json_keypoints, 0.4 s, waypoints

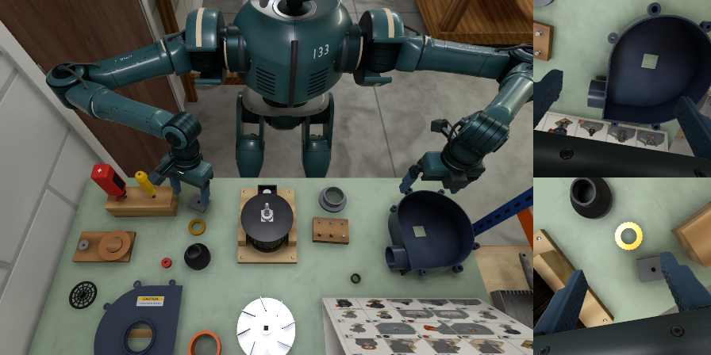R 373 -253 940, 24 -10 -97, -38 -92 0, 72. L 371 329 992, 0 0 -100, 0 100 0, 110. Base. Camera 715 -49 1635, -50 -1 -87, -2 100 -1
{"right": {"points": [344.5, -241.5, 1056.0, 390.4, -210.6, 940.1, 355.4, -295.4, 939.9]}, "left": {"points": [370.6, 329.0, 1111.9, 370.7, 393.8, 991.8, 370.5, 263.8, 992.0]}, "base": [0.0, 0.0, 0.000]}

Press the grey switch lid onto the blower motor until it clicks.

{"right": {"points": [284.0, -262.2, 966.2, 331.3, -232.9, 850.4, 293.3, -316.5, 850.1]}, "left": {"points": [370.6, 329.0, 1111.6, 370.8, 393.9, 991.6, 370.6, 263.9, 991.6]}, "base": [-0.3, -0.3, 0.000]}
